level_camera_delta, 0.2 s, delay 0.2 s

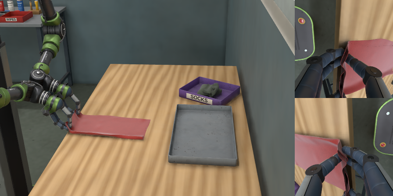R -383 848 1535, 47 88 -7, -87 47 12, 0, tips 0 -7 146, 12 4 148, -12 5 147. L -367 848 1662, 46 89 -6, 88 -46 -12, 0, tips 0 7 147, 12 -8 148, -12 -9 148. Base. Camera 877, -1 43 90, 100 3 0

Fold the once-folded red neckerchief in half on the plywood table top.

R526460496501501506500t500516491i500485493m500487494 L528460495502501506500t500481491i500515493m500514494 B500500500
